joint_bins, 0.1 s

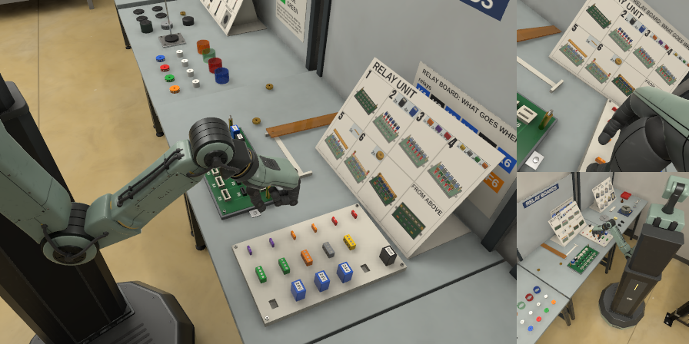R joints -63 9 120 7 -92 -8, 275 473 112, 0 1 -100, 29 96 1, 17, tips 19 31 149, 20 82 150, 8 52 89, -13 49 79. Torso joints 633. Base. Camera 718 96 784, -56 43 -71, 61 79 -1

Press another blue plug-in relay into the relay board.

139 129 125 135 128 119 37 128 128 128 128 128 128 128 128 128 128 128 128 128 128 128 128
